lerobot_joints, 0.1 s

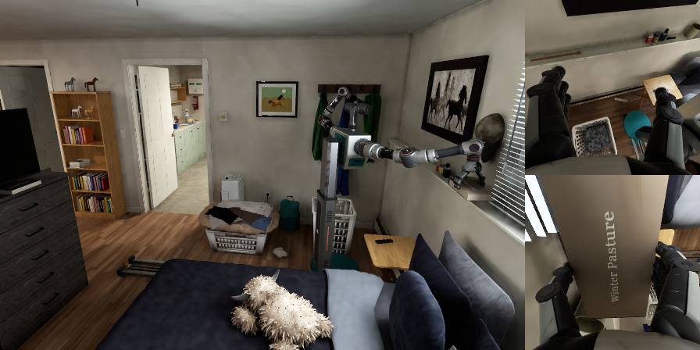R joints 95 75 -61 39 -117 108 -28, 459 -803 1273, 4 -5 -100, -97 23 -5, 113, tips 0 -67 146, 23 64 147, 0 64 147, -23 64 147. L joints 55 107 10 105 -46 91 -90, 279 390 1613, 70 -42 -58, -52 -86 -1, 126, tips 0 76 145, 23 -74 147, 0 -74 147, -23 -74 147. Torso joints 854. Base. Camera -852 -2354 1843, 8 95 -30, 100 -8 0
{"right_j1.pos": 95.4, "right_j2.pos": 75.3, "right_j3.pos": -61.4, "right_j4.pos": 39.3, "right_j5.pos": -117.2, "right_j6.pos": 108.3, "right_j7.pos": -27.9, "right_grip.pos": 90, "right_thumb_x.pos": 0.0, "right_thumb_y.pos": -66.6, "right_thumb_z.pos": 145.5, "right_index_x.pos": 23.0, "right_index_y.pos": 64.3, "right_index_z.pos": 146.9, "right_middle_x.pos": 0.0, "right_middle_y.pos": 64.0, "right_middle_z.pos": 147.0, "right_ring_x.pos": -23.0, "right_ring_y.pos": 63.7, "right_ring_z.pos": 147.3, "left_j1.pos": 54.9, "left_j2.pos": 107.5, "left_j3.pos": 9.6, "left_j4.pos": 105.3, "left_j5.pos": -45.7, "left_j6.pos": 90.6, "left_j7.pos": -90.0, "left_grip.pos": 100, "left_thumb_x.pos": 0.0, "left_thumb_y.pos": 75.7, "left_thumb_z.pos": 144.9, "left_index_x.pos": 23.0, "left_index_y.pos": -74.1, "left_index_z.pos": 146.5, "left_middle_x.pos": 0.0, "left_middle_y.pos": -74.1, "left_middle_z.pos": 146.5, "left_ring_x.pos": -23.0, "left_ring_y.pos": -74.1, "left_ring_z.pos": 146.5, "t1.pos": 853.9, "forward.pos": 0.0, "left.pos": 0.0, "turn_left.pos": 0.0}

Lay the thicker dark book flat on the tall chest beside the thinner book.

{"right_j1.pos": 94.9, "right_j2.pos": 76.7, "right_j3.pos": -61.3, "right_j4.pos": 41.4, "right_j5.pos": -116.3, "right_j6.pos": 108.8, "right_j7.pos": -28.7, "right_grip.pos": 78, "right_thumb_x.pos": 0.0, "right_thumb_y.pos": -28.0, "right_thumb_z.pos": 146.9, "right_index_x.pos": 23.0, "right_index_y.pos": 44.0, "right_index_z.pos": 149.2, "right_middle_x.pos": 0.0, "right_middle_y.pos": 43.8, "right_middle_z.pos": 149.4, "right_ring_x.pos": -23.0, "right_ring_y.pos": 44.6, "right_ring_z.pos": 149.7, "left_j1.pos": 55.2, "left_j2.pos": 107.3, "left_j3.pos": 9.6, "left_j4.pos": 105.2, "left_j5.pos": -45.7, "left_j6.pos": 90.9, "left_j7.pos": -89.9, "left_grip.pos": 100, "left_thumb_x.pos": 0.0, "left_thumb_y.pos": 75.8, "left_thumb_z.pos": 144.9, "left_index_x.pos": 23.0, "left_index_y.pos": -74.1, "left_index_z.pos": 146.5, "left_middle_x.pos": 0.0, "left_middle_y.pos": -74.1, "left_middle_z.pos": 146.5, "left_ring_x.pos": -23.0, "left_ring_y.pos": -74.1, "left_ring_z.pos": 146.5, "t1.pos": 854.1, "forward.pos": -0.1, "left.pos": 0.0, "turn_left.pos": 0.0}
